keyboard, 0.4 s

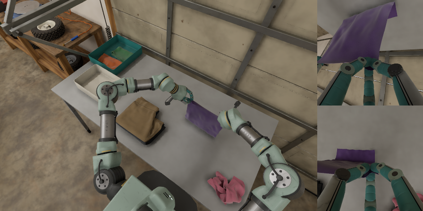R 360 856 482, 23 85 47, 47 32 -82, 0, tips 0 -10 148, 8 4 149, -4 4 148. L 178 855 619, 65 75 9, -66 51 55, 0, tips 0 6 148, 6 1 148, -7 -7 149. Base. Camera 1959, 0 83 56, 100 0 0

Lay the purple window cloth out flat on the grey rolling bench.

R> a21 f33 s26 k1 j1 x1 L> a19 f33 s26 i2 e2 j2 z2
